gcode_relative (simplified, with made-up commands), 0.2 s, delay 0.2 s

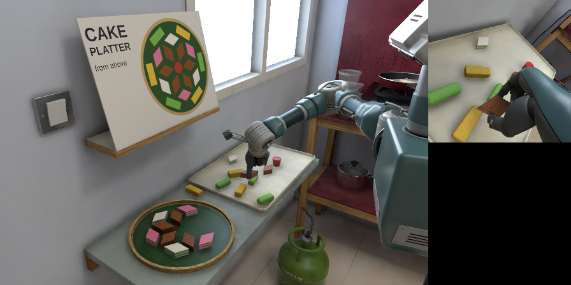R 463 -333 76, 11 1 -99, 10 -100 0, 18, tips 16 24 124, 16 68 125, 6 45 64, -10 42 57, -22 41 52. Base. Camera 238 673 666, 31 -85 -42, -94 -34 1

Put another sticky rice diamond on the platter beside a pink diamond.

G91 G1 X10.2 Y44.6 Z-0.8 A0.4 B0.2 C-4.4 S3.0
